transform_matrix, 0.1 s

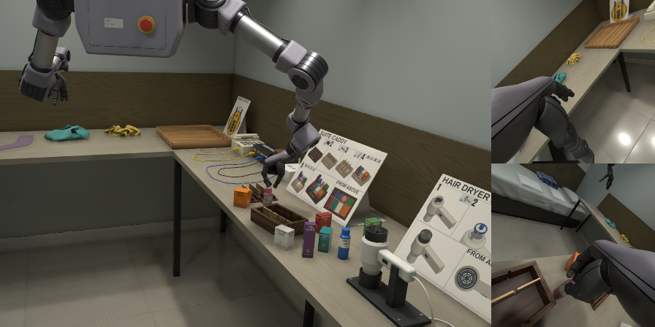R 194 -458 124, 2 5 -100, 47 88 5, 9, tips 15 35 124, 22 59 125, 5 59 125, -11 40 66, -27 38 60. L 593 425 327, 0 0 -100, -100 0 0, 96, tips 15 12 123, 26 -105 124, 5 -106 125, -16 -106 122, -40 -102 103. Base. Camera -1449 -273 668, 96 -5 -28, -4 -100 5
right matrix: -0.883 0.470 0.021 0.194 0.470 0.881 0.049 -0.458 0.004 0.053 -0.999 0.124; gripper: 0.009; thumb: 0.015 0.035 0.124; index: 0.022 0.059 0.125; middle: 0.005 0.059 0.125; ring: -0.011 0.040 0.066; little: -0.027 0.038 0.060
left matrix: 0.000 -1.000 0.000 0.593 -1.000 0.000 0.000 0.425 0.000 0.000 -1.000 0.327; gripper: 0.096; thumb: 0.015 0.012 0.123; index: 0.026 -0.105 0.124; middle: 0.005 -0.106 0.125; ring: -0.016 -0.106 0.122; little: -0.040 -0.102 0.103
base: 0.000 0.000 0.000

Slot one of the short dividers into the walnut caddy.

right matrix: -0.748 0.663 0.027 0.216 0.664 0.747 0.036 -0.455 0.004 0.044 -0.999 0.124; middle: 0.005 0.060 0.125; ring: -0.012 0.040 0.065; little: -0.027 0.038 0.059
